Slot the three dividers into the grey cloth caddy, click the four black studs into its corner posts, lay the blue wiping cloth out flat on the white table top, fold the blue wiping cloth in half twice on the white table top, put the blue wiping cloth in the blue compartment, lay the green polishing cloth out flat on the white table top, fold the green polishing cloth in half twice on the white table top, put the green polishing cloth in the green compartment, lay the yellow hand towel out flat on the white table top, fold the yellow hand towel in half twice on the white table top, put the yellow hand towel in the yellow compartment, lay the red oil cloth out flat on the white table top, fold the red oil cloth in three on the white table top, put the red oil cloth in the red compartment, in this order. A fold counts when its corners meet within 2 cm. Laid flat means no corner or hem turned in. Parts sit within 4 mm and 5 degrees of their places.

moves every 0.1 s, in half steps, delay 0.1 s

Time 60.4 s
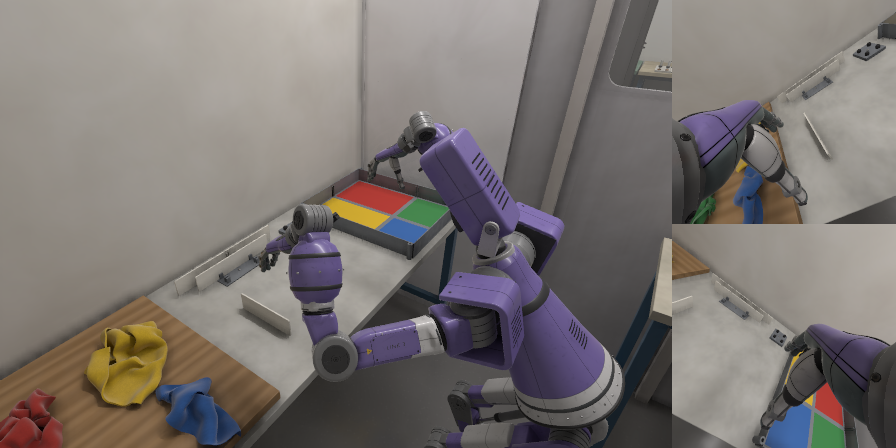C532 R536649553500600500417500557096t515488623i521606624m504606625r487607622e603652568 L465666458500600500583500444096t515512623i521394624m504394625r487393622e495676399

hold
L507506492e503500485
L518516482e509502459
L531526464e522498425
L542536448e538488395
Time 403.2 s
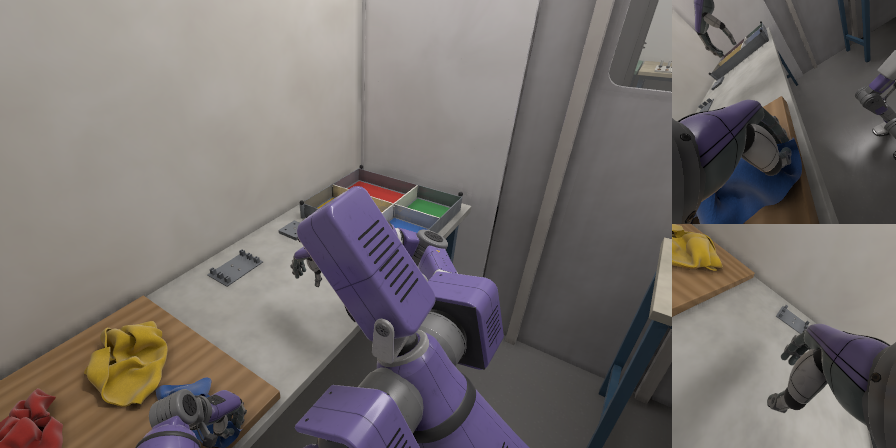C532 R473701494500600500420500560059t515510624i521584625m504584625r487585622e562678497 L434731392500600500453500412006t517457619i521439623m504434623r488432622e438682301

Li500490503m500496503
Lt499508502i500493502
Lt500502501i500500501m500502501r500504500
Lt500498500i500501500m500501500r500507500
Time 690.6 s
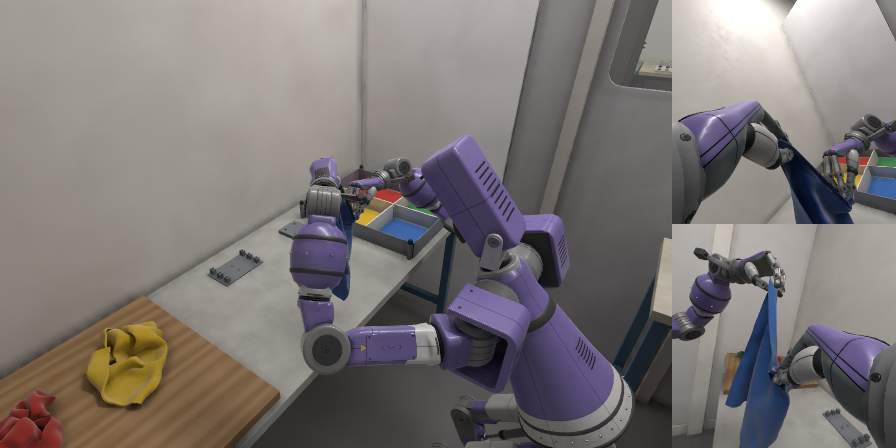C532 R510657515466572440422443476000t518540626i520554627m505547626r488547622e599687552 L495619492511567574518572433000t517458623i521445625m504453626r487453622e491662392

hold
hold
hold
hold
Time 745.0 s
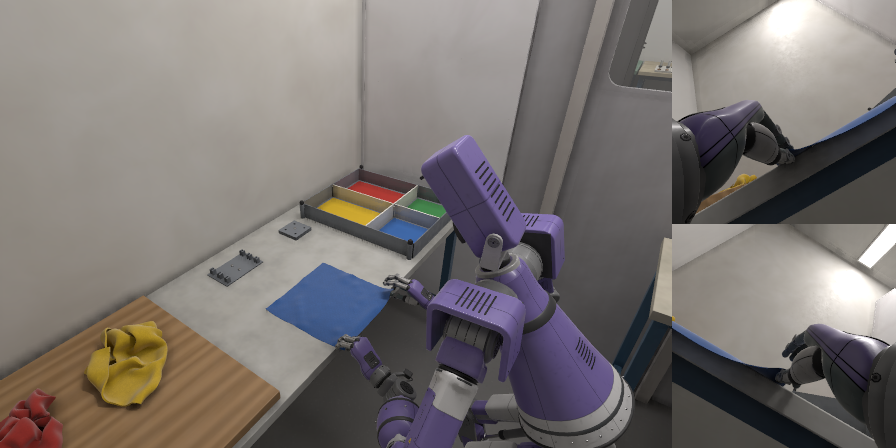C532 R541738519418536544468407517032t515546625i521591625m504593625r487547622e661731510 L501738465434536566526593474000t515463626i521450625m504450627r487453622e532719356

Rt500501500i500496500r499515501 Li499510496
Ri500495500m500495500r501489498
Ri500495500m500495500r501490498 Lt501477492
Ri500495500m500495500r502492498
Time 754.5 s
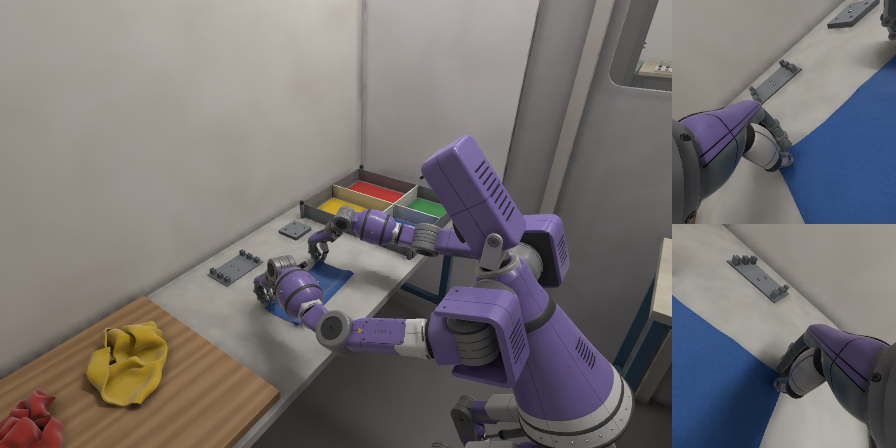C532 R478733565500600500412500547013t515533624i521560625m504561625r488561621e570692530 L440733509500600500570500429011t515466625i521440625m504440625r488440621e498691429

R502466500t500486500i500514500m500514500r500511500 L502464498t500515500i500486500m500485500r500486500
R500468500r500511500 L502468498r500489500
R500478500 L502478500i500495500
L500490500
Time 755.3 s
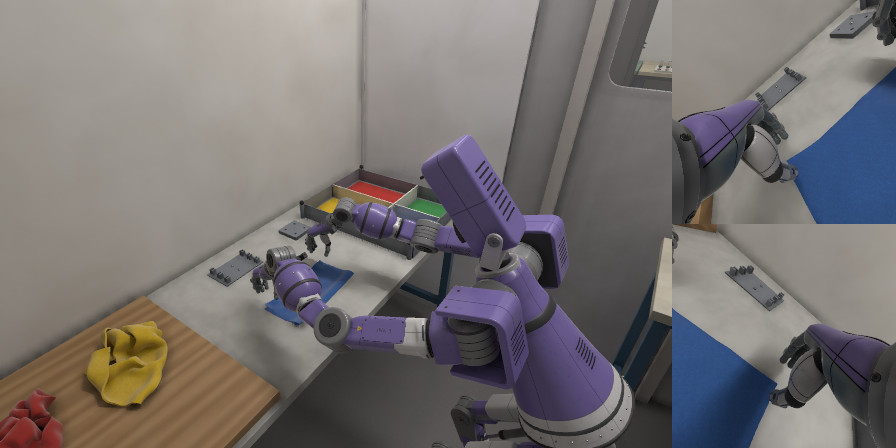C532 R478726564500600500412500547045t515517624i521577625m504577625r488577621e570689532 L441725509500600500570500429045t515483625i521423625m504423625r488422621e497688428

hold
R514494499500496502500i500501500 L516500509500494500500t500503500i500498500m500498500r500498500
R531486499501492506500t500499500i500502500m500501500r500501500 L535502517500488500500t500502500i500499500m500499500r500499500e500504498
R550476503502488508500 L553500525500482500500t500507500i500493500m500494500r500494500
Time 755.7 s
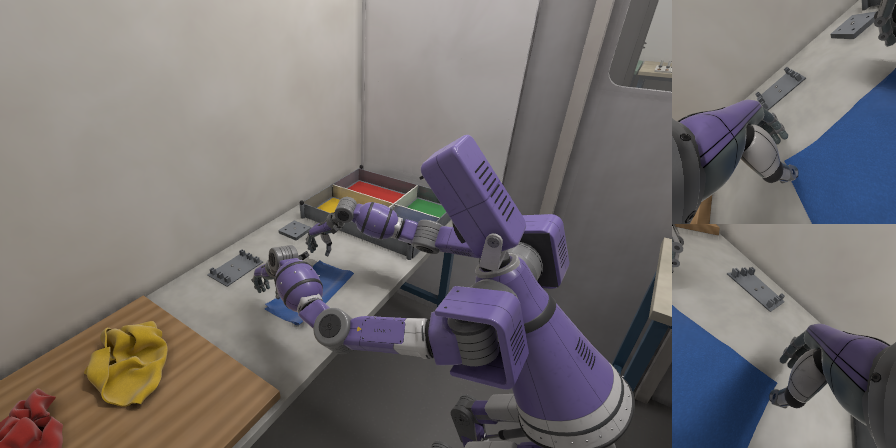C532 R480725564499600500411499545046t515516624i521577625m504577625r488577621e571690532 L443725510500600500572500431047t515484625i521422625m504422625r488421621e497689428

R562470503504484507500t500498500i500502500m500502500r500502500 L564498531500478500500t500502500i500498500m500499500r500498500
R569468495504480509500e577528544 L571498535500476500500t501506500i500494500m500494500r500494500
R571472488504480509500t500497500i500502500m500503500r500503500 L567500534500476500500t501502500i500499500m500498500r500498500
R572482474503486516500 L563504533500478500500t500507500i500493500m500493500r500493500
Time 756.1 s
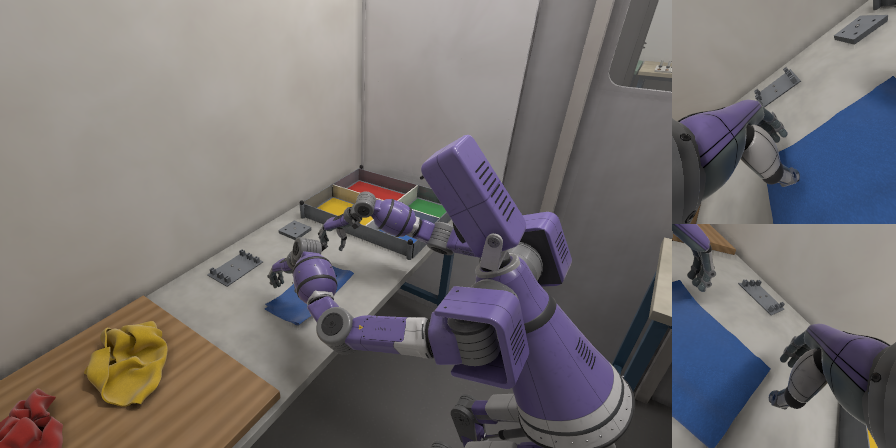C532 R493718564492600503406491533049t515515624i521579625m504579625r488579621e586698541 L457725517499600500583501444056t515489625i521417625m504417626r488417621e498691431

R573492459505492521500t500497500i500502500m500502500r500503500 L556510529500482500500t500511500i500489500m500489500r500489500
R575502449506494525500i500502500m500502500 L551516528500484500500t500516500i500487500m500484500r500485500
R572508447506494525500t500498500i500503500m500502500r500502500 L544522525500486500500t500517499i500487500m500483500r500484500
R569508450505496523500t500498500m500502500r500502500 L535528521500490500500t500512498i500491500m500487500r500491500
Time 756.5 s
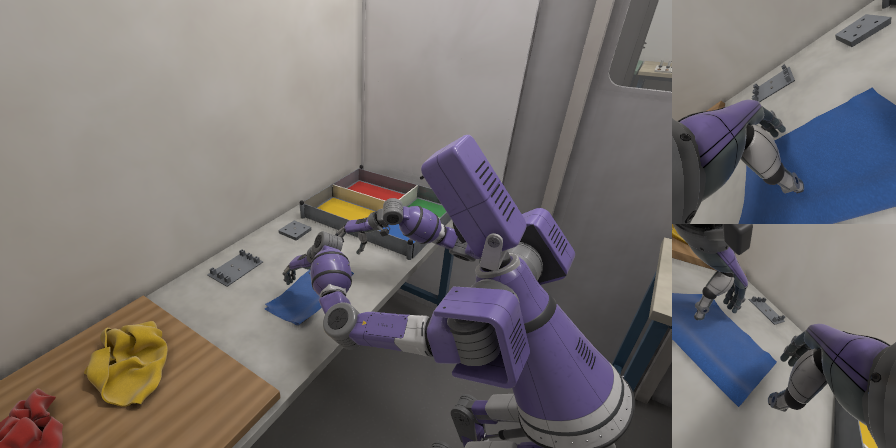C532 R508717555475597507407474527055t515512624i521581625m504582625r488582621e607708545 L469728523499600501590501456084t515503625i521404626m504403626r488403622e502693437

R569508450505496523500i500502500m500502500r500502500 L528530516500492500500i500493499r500493500
R565506453504494526500t500497500i500502500m500503500r500503500 L516526509i500496498
R567506450506494525500r500502500 L507526503
R567504450506496525500t500497500i500503500m500503500r500503500 L500522500
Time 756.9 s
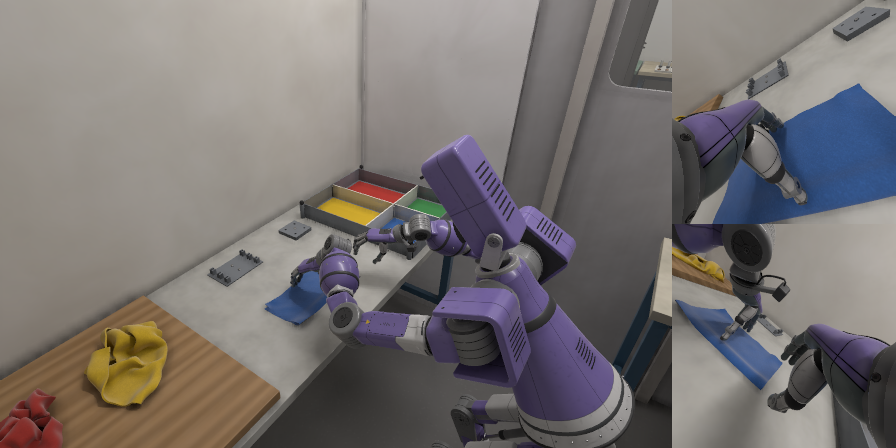C532 R522718544457590510413456522060t515509624i521584625m504585625r487585621e630716542 L474734526499600501592501460096t515512623i521397625m504393626r487393622e506697441

R566506448505496523500m500501500r500501500 L498522500i500497499
R554504457504496520500t500498500i500502500m500502500r500502500 L498518500
R537504471503496514500 L496514501
R519504485502498508500
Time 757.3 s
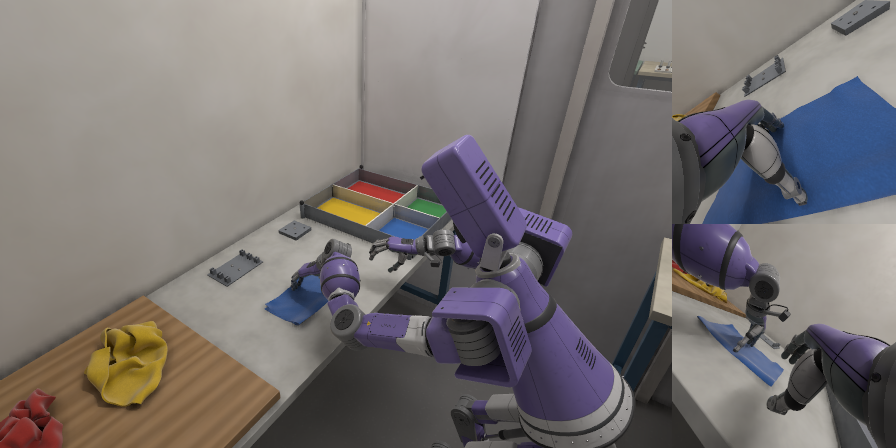C532 R535718534442581512421441517065t515507624i521587625m504587625r487587621e650719535 L473738526499600501592502460096t515512623i521396625m504393626r487393622e506699441

Lm500501500
hold
hold
hold
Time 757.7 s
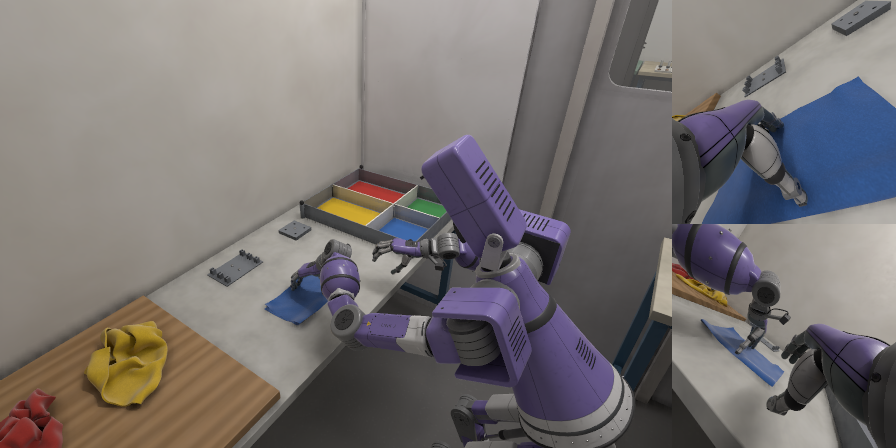C532 R536718533441579513422439516066t515507624i521587625m504587625r487588621e654720532 L473738526498600501592502460096t515513623i521396625m504393625r487393622e507699441

hold
R498502500
R498504502 Lt501499500
Lm501501500
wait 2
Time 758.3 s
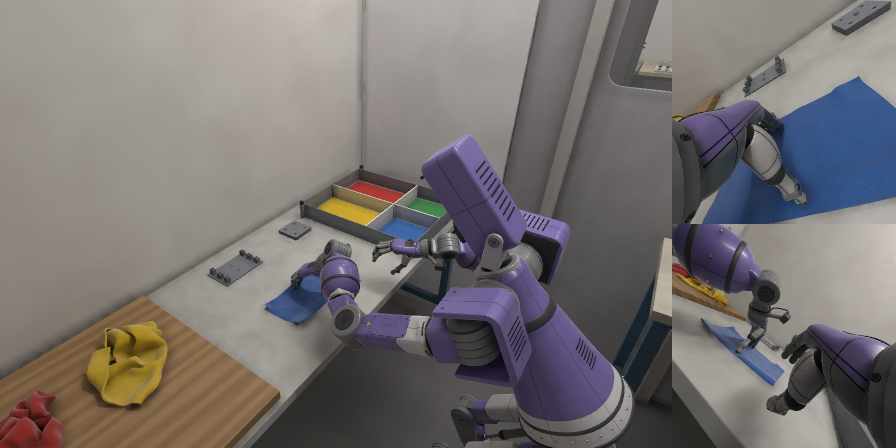C532 R536719533441580513422439516066t515507624i521587625m504587625r487588621e654720532 L473738526498600501592502460096t515513623i521396625m504393625r487393622e507699441

hold
Lt500498500m500501501
hold
Lt500498500
Lt500498501
Lt500497501m500501501
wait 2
L502508500498506498500t501498500
L505506497498514498500
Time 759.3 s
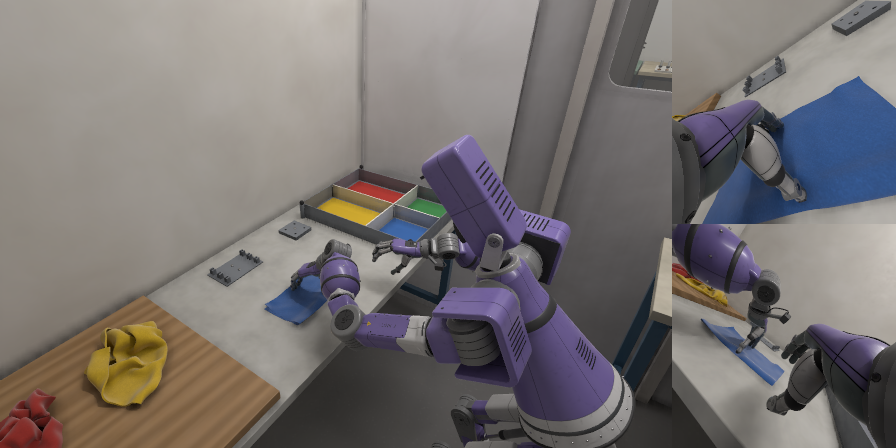C532 R536719533441580513422439516066t515507624i521587625m504587625r487588621e654720532 L473738526498600501592502460096t515510623i521396625m504393625r487393622e507699441

L509506494500524498500e487500476
L511508493500530498500
L513506493500532498500
L513506493499532496500t499499501m501503501
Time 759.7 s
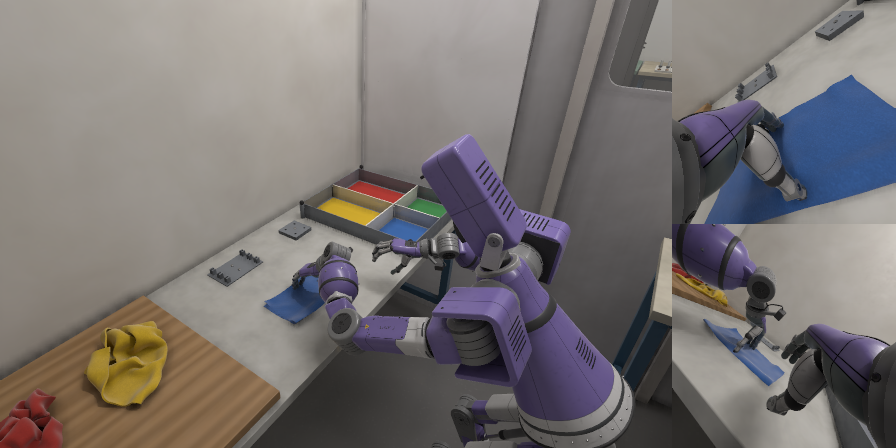C532 R536719533441580513422439516066t515507624i521587625m504587625r487588621e654719532 L475738526498600501585503447096t517508623i521396625m503392625r487393622e504699437

L512506491500532498500
L512506489498532498500t499499500
L510508490498532498500m501503500
L510508492500532498500m501503500
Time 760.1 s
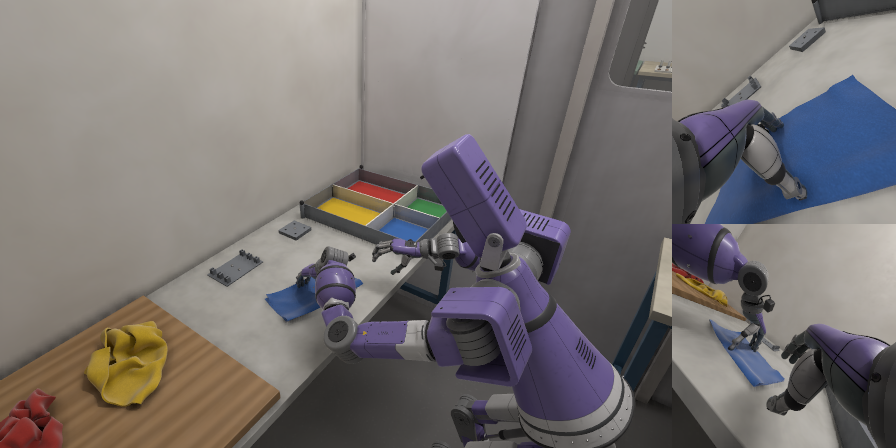C532 R536719534441580512422439516066t515507624i521587625m504587625r487588621e654720532 L477738524498600501570502428096t516508624i521396625m504393626r487393622e502700431

L513506493500532498500t499500500
L511506493500532498500
L511506493500532498500t499500500
L510506492498532498500t499500500
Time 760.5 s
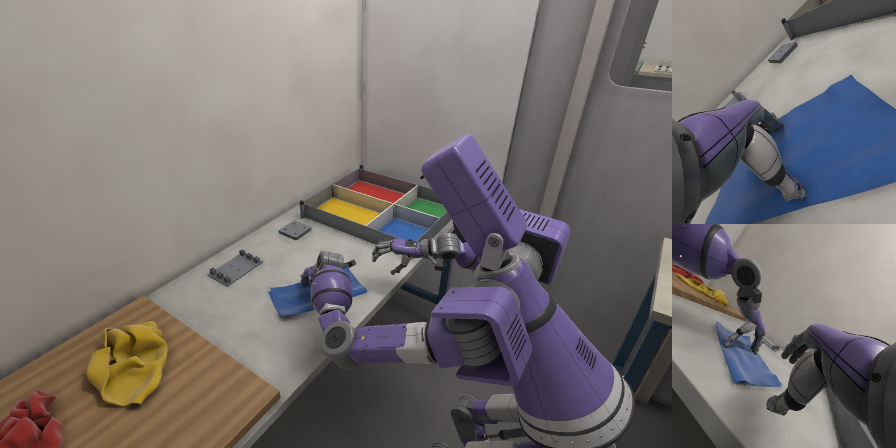C532 R536719534441580513422439516066t515507624i521587625m504587625r487588621e654720532 L479738523498600502551502414096t516507623i521396625m504394625r487393622e501700427

L512506491498532498500
L512506491500532498500m500502501e491494488
L512506491500532498500
L510504492498532498500
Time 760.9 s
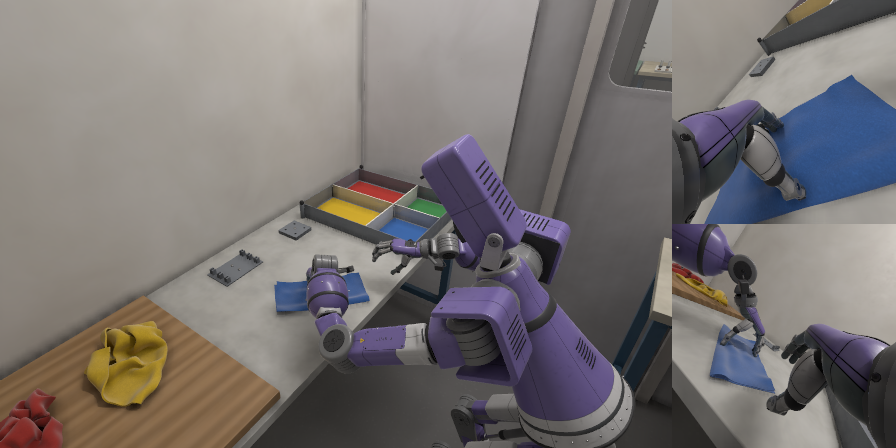C532 R536719534441580513422439516066t515507624i521587625m504587625r487588621e654720532 L482738521499600502530502405096t515507623i521396625m504394625r487393622e499699424

L510506492498534498500
L511506493498534498500
L513506493498532498500
L512506491498532498500
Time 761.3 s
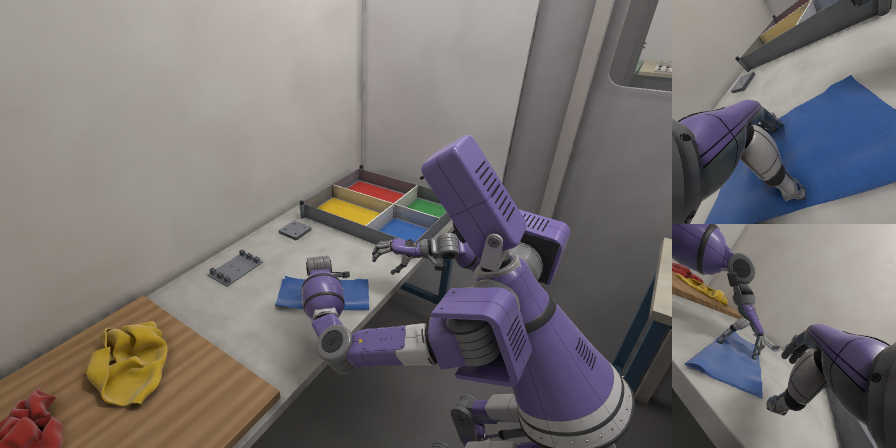C532 R536719534441580513422439516066t515507624i521587625m504587625r487588621e654720532 L484738520499600502506502400096t515508623i521396625m504394625r487393622e498698423

L512504491498532500500
L512504491498532500500
L513506493498534498500
L513506493498532498500m501501500
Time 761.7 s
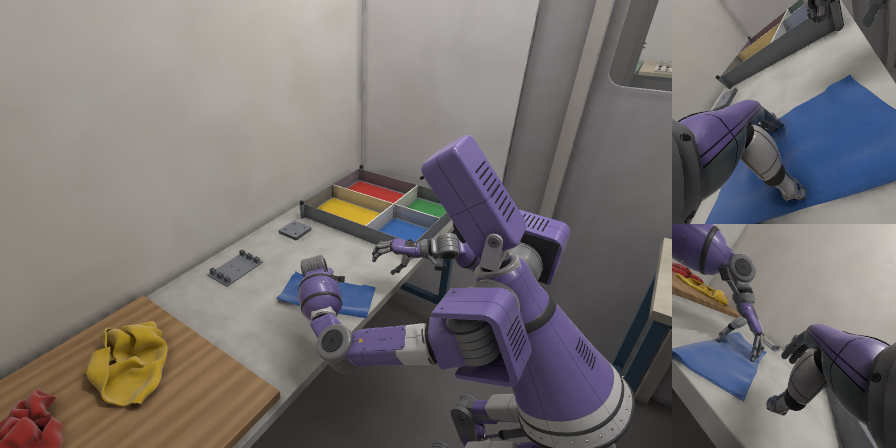C532 R536719534441580513422439516066t515507624i521587625m504587625r487588621e654720532 L487738518499600502483502402096t515508623i521396625m504394625r487393622e498698423

L513506493498532498500
L510504492498532498500t501500500
L509504494498526500500
L507504496498520500500
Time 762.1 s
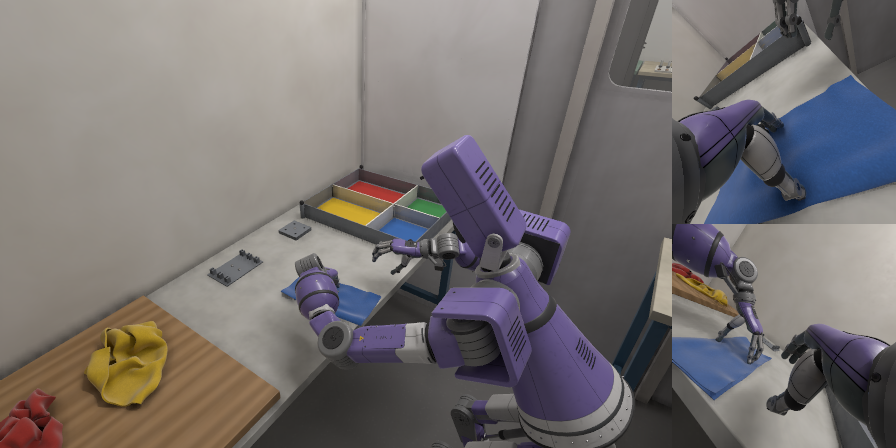C532 R536719534441580513422439516066t515507624i521587625m504587625r487588621e654720532 L489738517501600502460502408096t515507623i521396625m504394625r487393622e499697426

hold
hold
hold
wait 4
Lm500501501
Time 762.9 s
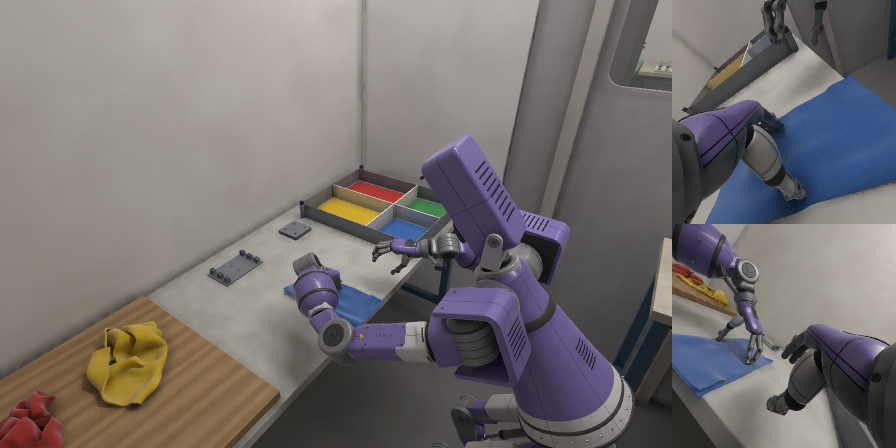C532 R536719534441580513422439516066t515507624i521587625m504587625r487588621e654720532 L490738517501600502453502412096t515508623i521396625m504394626r487393622e499697427

Lt499500500
hold
hold
hold
Lm501500500
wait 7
Lt501500500
Lm500500501
hold
hold
hold
Lt499502500
Lt499504500
Lt499504500m499501500
hold
Lt500501499
hold
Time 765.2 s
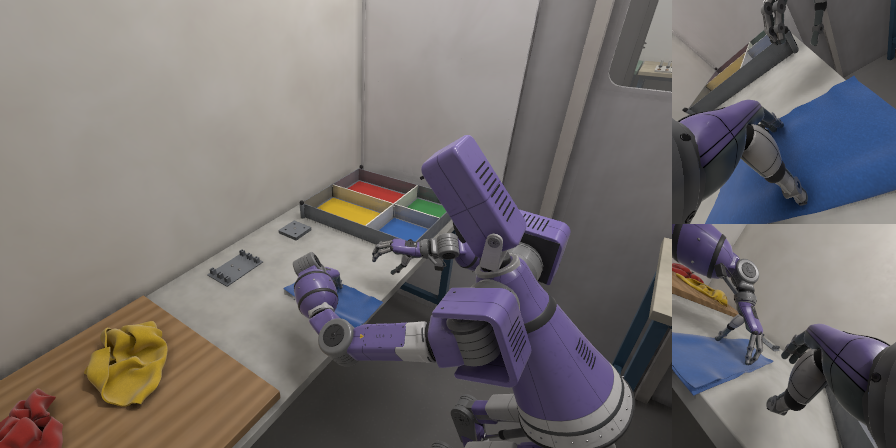C532 R536719534441580513422439516066t515507624i521587625m504587625r487588621e654720532 L490738517501600502453502412096t515512623i521396625m504394626r487393622e499697427

Lt500501499
Lt500501500m500501500
Lt501500501
Lt500499501
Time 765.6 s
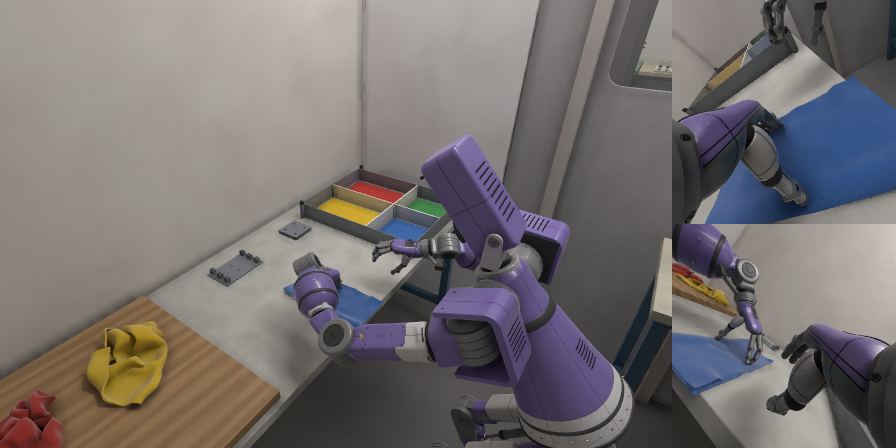C532 R536719534441580513422439516066t515507624i521587625m504587625r487588621e654720532 L490738517501600502453502412096t515513622i521396625m504393625r487393622e499697427

L500504498
hold
hold
L502504498
L503504495498502500500m501501500
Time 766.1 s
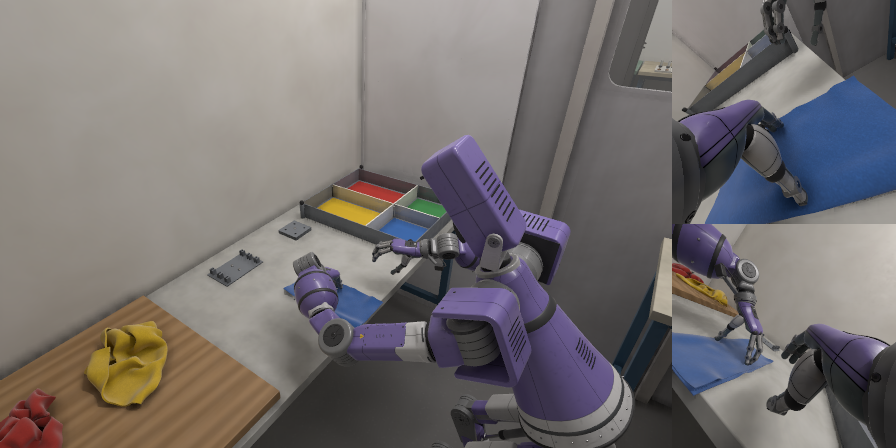C532 R536719534441580513422439516066t515507624i521587625m504587625r487588621e654720532 L490738516501600502453502412096t515512623i521396625m504393625r487393622e499697427

L507504494
L511506493
L512506491500504500500m501502501
L512506491
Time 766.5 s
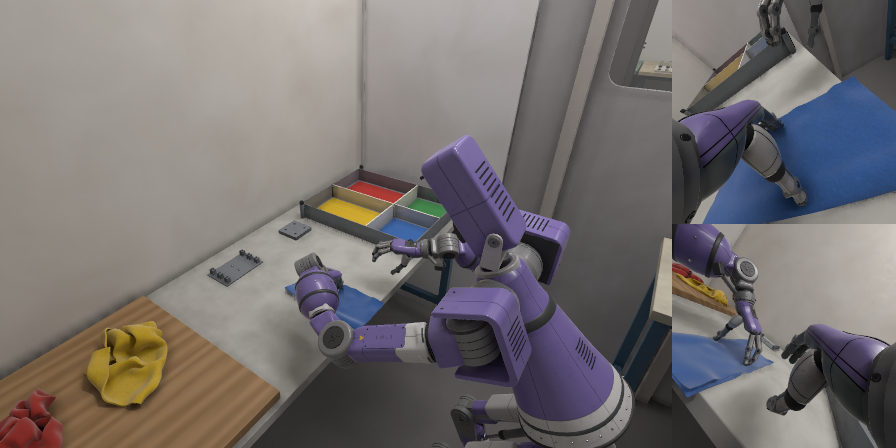C532 R536719534441580513422439516066t515507624i521587625m504587625r487588621e654720532 L492738515500600502452502412096t515512623i521396625m504393625r487393622e499698426

L510506492
L508506492498502500500
hold
hold
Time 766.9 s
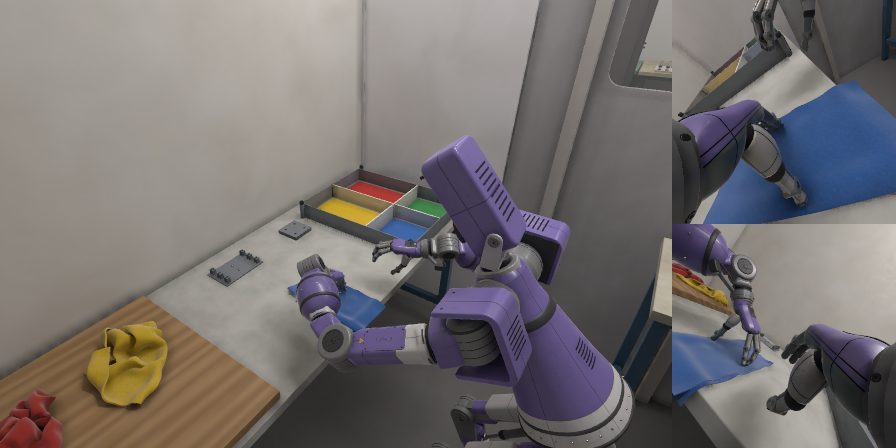C532 R536719534441580513422439516066t515507624i521587625m504587625r487588621e654720532 L494738514500600502450502413096t514512623i521396625m504393625r487393622e499698424

hold
hold
Lt501500500m500502501
hold
hold
Lt501499500
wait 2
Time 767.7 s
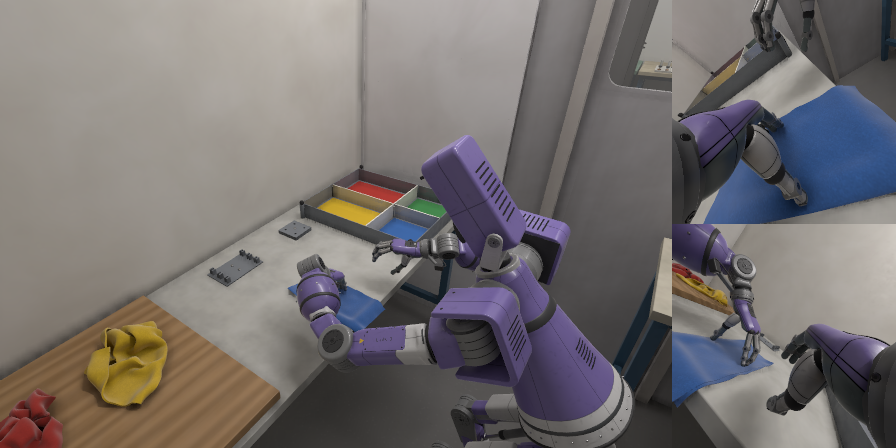C532 R536719534441580513422439516066t515507624i521587625m504587625r487588621e654720532 L494738514500600502450502413096t515512623i521396625m504393625r487393622e499698424

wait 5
Lt501499500
hold
Lt501498500
Lt500498500
Lt500497500
hold
Lt500497501
hold
hold
Lm501503500
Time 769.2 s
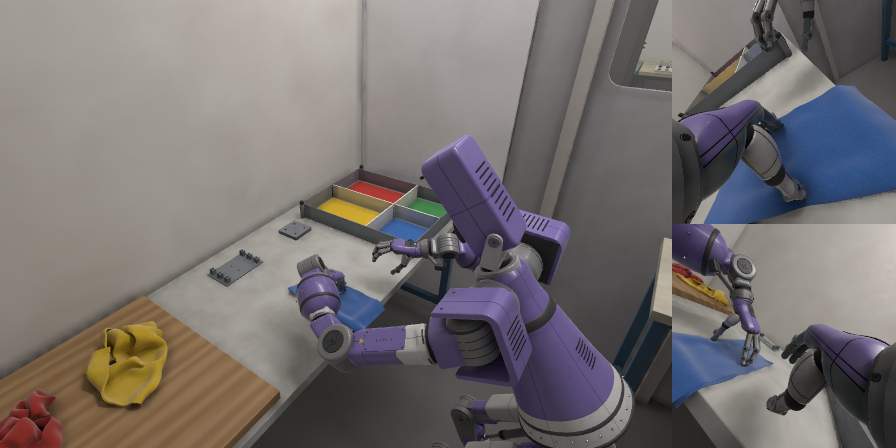C532 R536719534441580513422439516066t515507624i521587625m504587625r487588621e654720532 L494738514500600502450502413096t516508623i521396625m504393625r487393622e499699424

Lt500499500
hold
hold
hold
hold
Lm500502501
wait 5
Lt499499500
hold
Lm500501501
Lt500499501
hold
hold
hold
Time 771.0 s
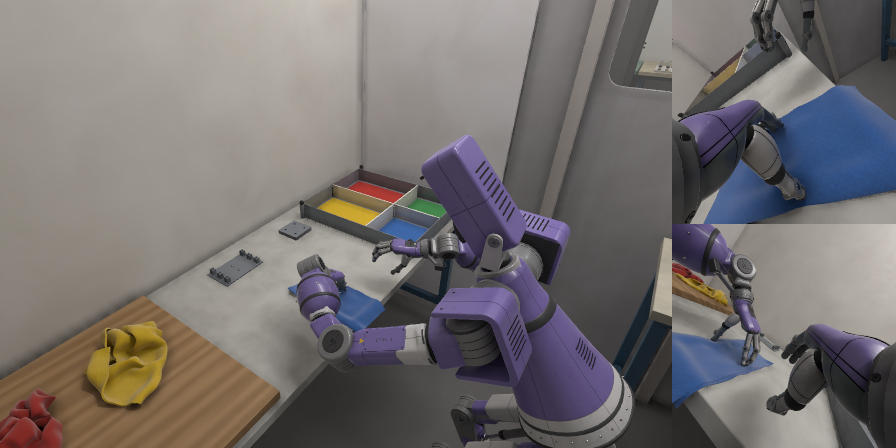C532 R536719534441580513422439516066t515507624i521587625m504587625r487588621e654720532 L494738514500600502450502413096t515508624i521396625m504394625r487393622e499699424

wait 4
Lt500501500
Lt500501499
hold
hold
hold
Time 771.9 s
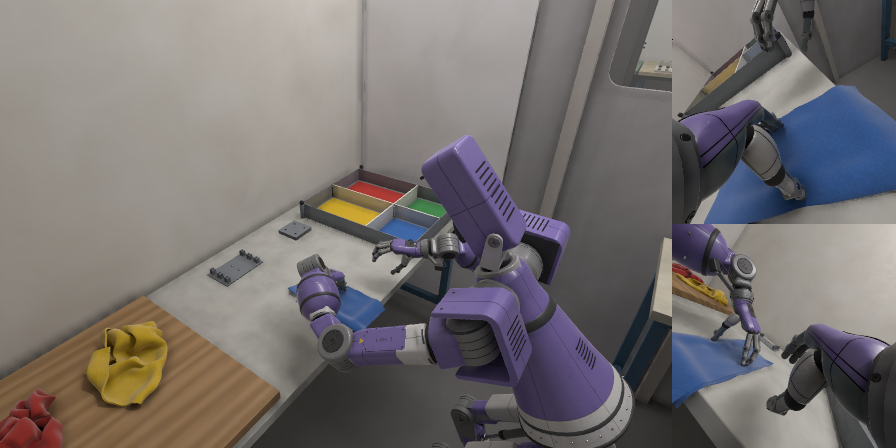C532 R536719533441580513422439516066t515507624i521587625m504587625r487588621e654720532 L494738514500600502450502413096t515508623i521396625m504394625r487393622e499698424

Lt501499501
hold
hold
hold
Lt500500499
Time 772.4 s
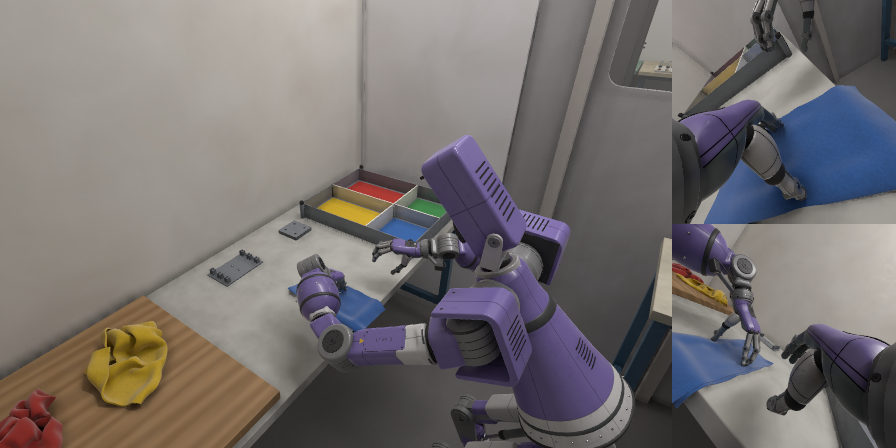C532 R536719534441580513422439516066t515507624i521587625m504587625r487588621e654720532 L494738514500600502450502413096t516508624i521396625m504394625r487393622e499698424

hold
hold
Lt501499500
Lt500500501
Lt500501501
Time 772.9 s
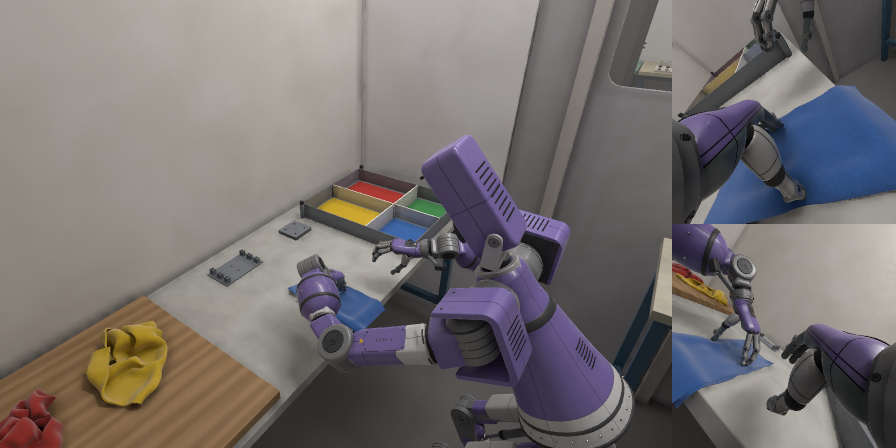C532 R536719533441580513422439516066t515507624i521587625m504587625r487588621e654720532 L494738514500600502450502413096t516508623i521396625m504394625r487393622e499699424

hold
Lt500501500
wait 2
Lm500501500
Lt500499500m500501500
Lt500498500m499500500
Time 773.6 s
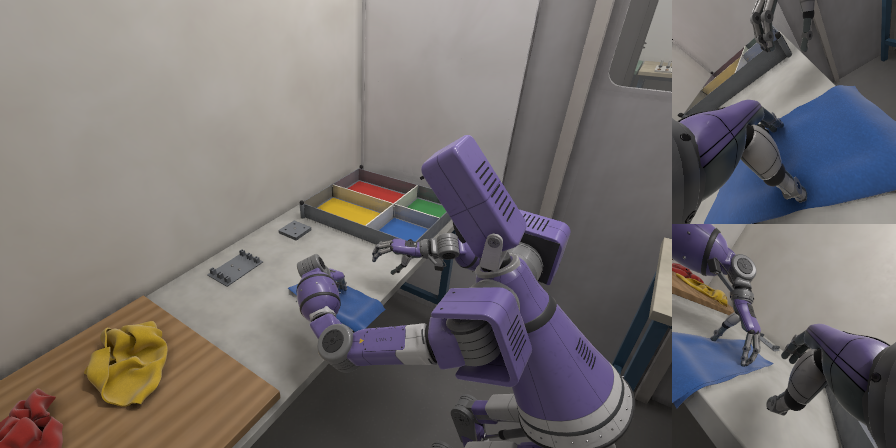C532 R536719534441580513422439516066t515507624i521587625m504587625r487588621e654720532 L494738514500600502450502413096t516509623i521396625m504394625r487393622e499698424

Lm499500500
Lm500501500
hold
Lm500501501
hold
hold
hold
hold
Lm500501500
hold
hold
hold
Lm501501501
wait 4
Re501494506
Re505474521 Le498494500
Re508454537 Lm500501501
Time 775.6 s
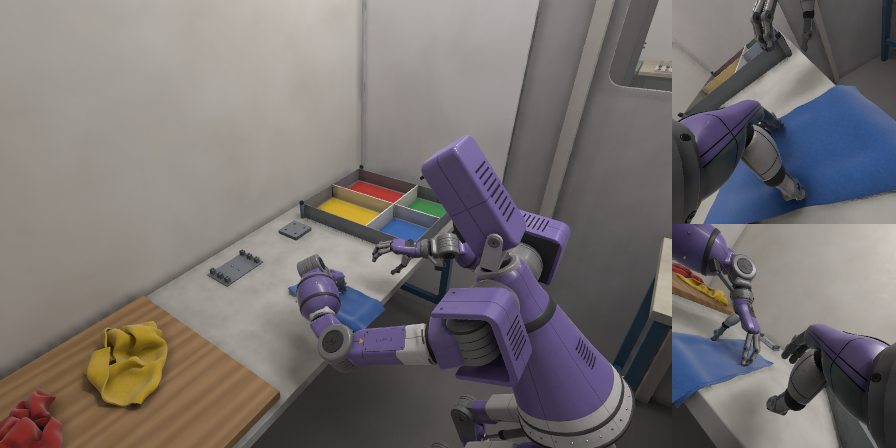C532 R536719533441580513422440516066t515507624i521587625m504587625r487588621e654719533 L494738514500600502450502413096t516509623i521396625m504394625r487393622e499699424

R500500500e508442543
Re505442540
Re502444536
Re500450529 Lm500501500
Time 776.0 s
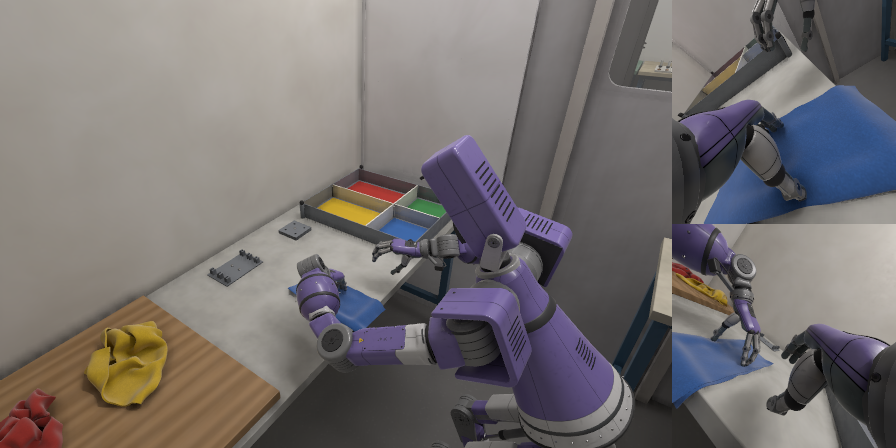C532 R536719533441580513422439516066t515507624i521587625m504588625r487588621e656708541 L494738514500600502450502413096t516508623i521396625m504394626r487393622e498698423

hold
hold
hold
hold
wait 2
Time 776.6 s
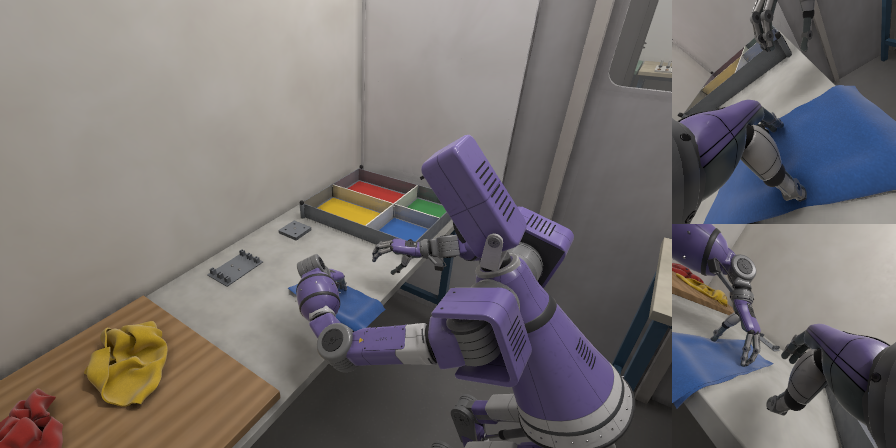C532 R536719533441580513422439516066t515507624i521587625m504588625r487588621e656702545 L494738514500600502450502413096t516508623i521396625m504394625r487393622e498698424

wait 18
Lt501500500
hold
hold
hold
hold
hold
Lt500499500
hold
hold
Lm500502501
hold
L502500500
R500500500 L502490500
R500498498 L499472496t500501501
R499498496 L498452492t500503501m500499500
R499498494 L500452490502494500500t499503500i500499500m500500499r500501500
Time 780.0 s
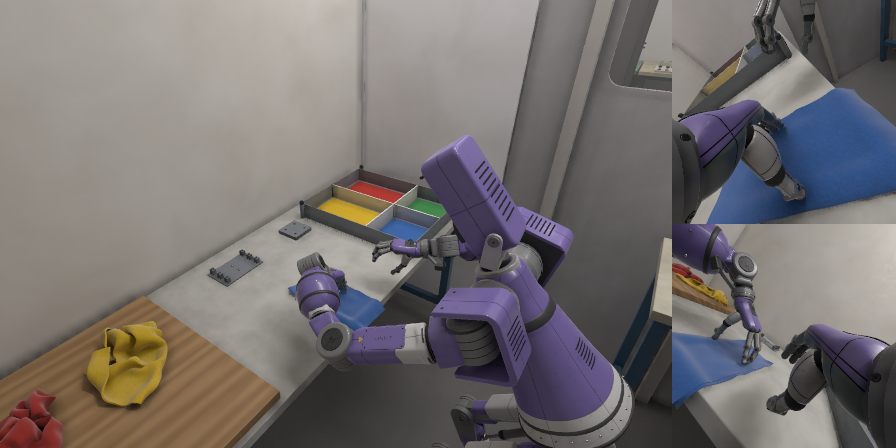C532 R536719533441580513422439516066t515507624i521587625m504588625r487588621e656702545 L494735514500600501450501413096t516508623i521396625m504395626r487393622e498696423

R496500493500502500500 L498466484504482499500m500500499
R496500493500504500500 L498480482506472499500t500499500i500501500m500501499r500502500
R496500493500506500500 L500486480508468498500m500501500
R494500493500506500500 L503488479510468498500t500497501i500502501m500502500r500503500
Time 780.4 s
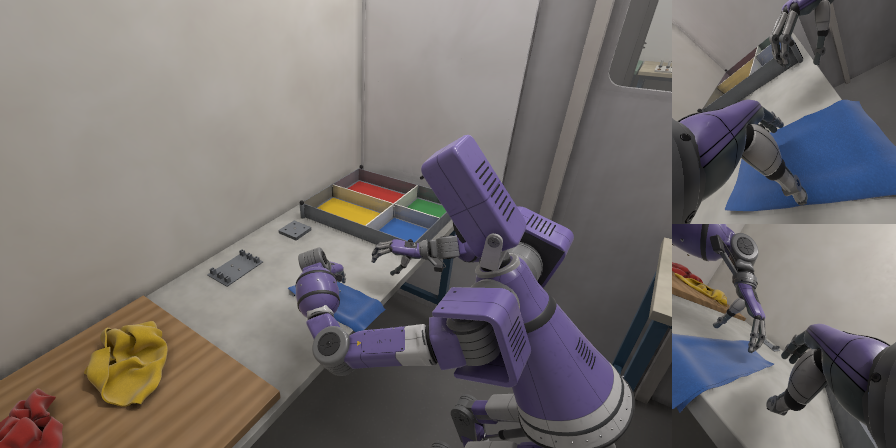C532 R535719532441580513422439518066t515507624i521587625m504588625r487588621e654704544 L493727511500600504461504408096t515511623i521396625m504395625r488394622e496695417

R494502493500506500500 L503488477510468500500t500498501r500502500
R494500493500506500500e487514499 L503488475508468500500t500497501i500504501r500502500
R496500491500506500500 L503486475508468498500t500493501i500506501m500502500e497498451
R496500491500506500500 L503486475510470498500t500499500i500501500m500501500r500502500
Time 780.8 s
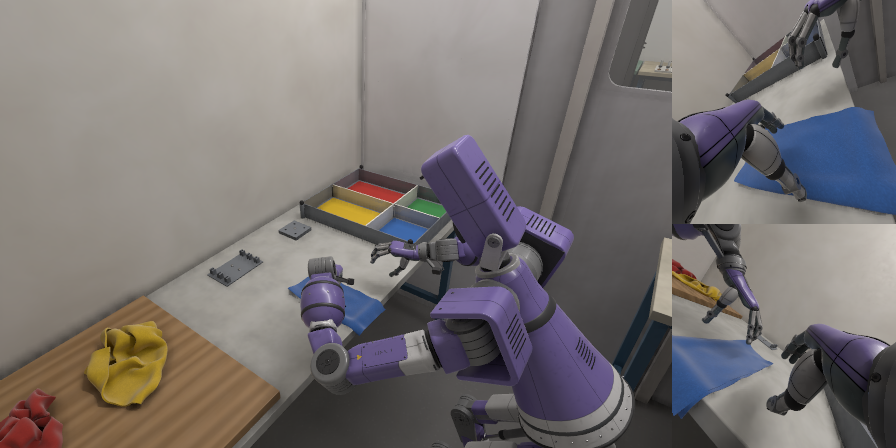C532 R534719531442580516423439521066t515507624i521587625m504588625r487588621e652708543 L494724506498599511485511402095t515508624i521398625m504397625r488397622e495697406

R494502491500506500500 L503488475510470498500t500494501i500502500m500503500r500502500
R492502492 L503490477508468498500t500501499i500500499
R492500490500504500500 L503490479508468500500t500497500i500501500r500502500
R492500490500506500500 L503492479508468500500t500492501i500504501m500503501r500503500
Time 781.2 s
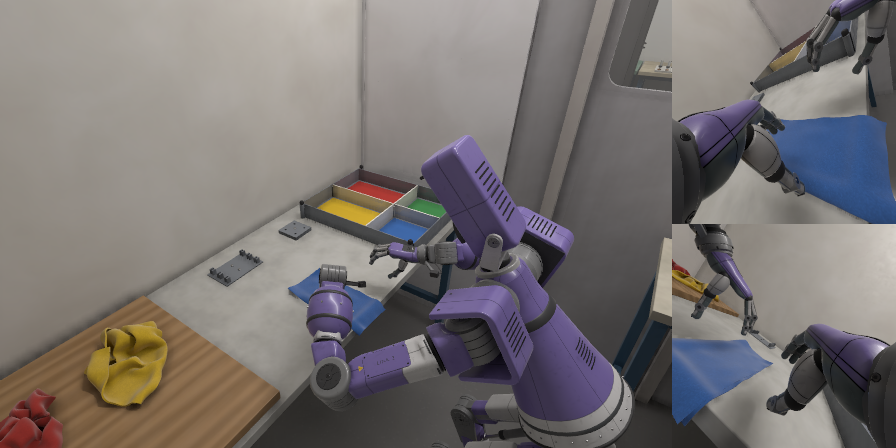C532 R533719529442580518424439524066t515507624i521587625m504588625r487588621e648712542 L494721501496598517509518402086t515503625i521402626m504400625r488399622e496697397

R491500488500506500500 L504494481508468498500t500499500i500501500m500501500
R489500486500504502500 L506496480513472501500t500496500i500504500m500502500r500503500
R488502484503504503500 L508498482518476506500t500505499i500498499m500499500
R488504482503502505500 L510500481521480510500t500497500i500501500m500502500r500503500
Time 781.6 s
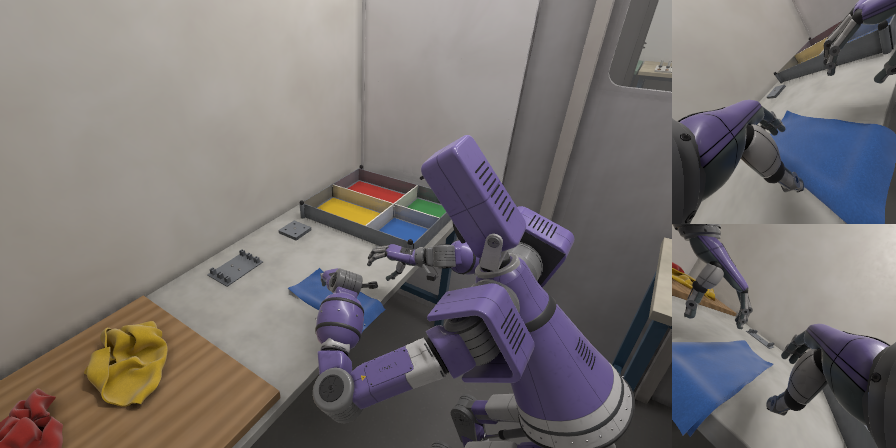C532 R531719526442579520426439527066t515507624i521587625m504588625r487588621e644717539 L495720496491597524531525408081t515499625i521405626m504402625r488402622e498700391

R485504481504500507500 L513502483523484513500t500501499
R483504479504500509500 L515502486526486515500t500498500i500504500m500505500r500504500
R483506477504500509500 L516504488526486515500t500502500i500501500m500501500
R483506477502500510500 L516506490526486515500t500495500i500502500m500502500r500504500
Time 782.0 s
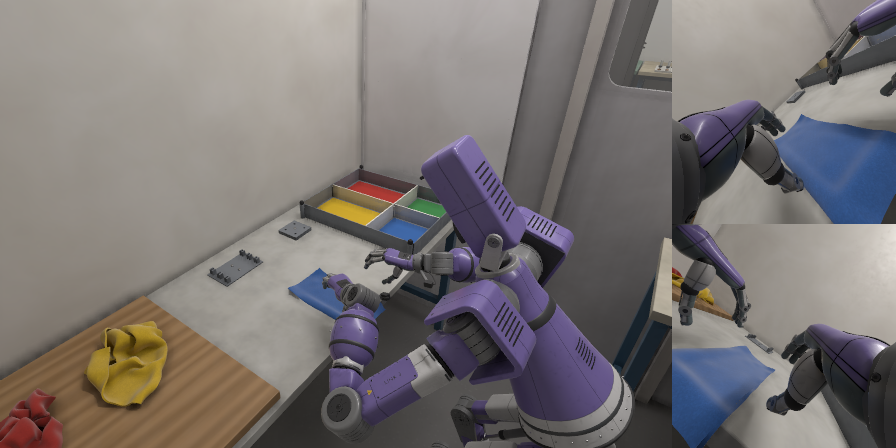C532 R528719522438575523429434526066t515507624i521587625m504588625r487588621e640723534 L497719493479590538540544419079t515499625i521406626m504404625r488406622e503707383

R483504477502500510500 L518510490526486515500t500499500m500502500r500502500
R485504479504500509500 L520510487526486515500t500497500i500503500m500505500r500503500e546546477
R489506478504500509500 L518510488526486515500t500498500i500503500m500505500
R494510475505500511500e506520470 L522512487526486517500i500503500m500505500r500503500
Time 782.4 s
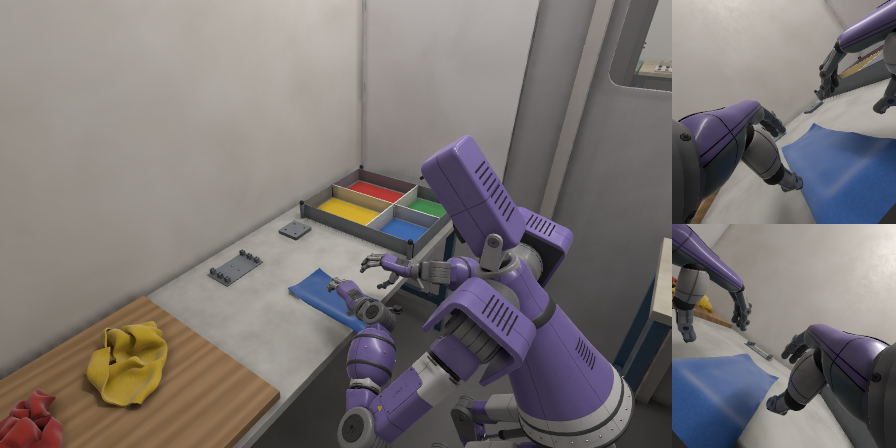C532 R524720517433570525434429524066t515507624i521587625m504588625r487588621e638729528 L501721491465578552542562434074t515497625i521408626m504407625r488409622e512717378

R502514473505500515500 L527518482526488517500t499500500i500499500m500501500
R517524467507500521500 L535524474527492519500t500496500i500502500m500501500
R537534463510502526500e572528416 L544532466527496521500t500500499i500501500m500501500e590532451
R549538462511500530500 L553536462525498521500t500498500i500501500
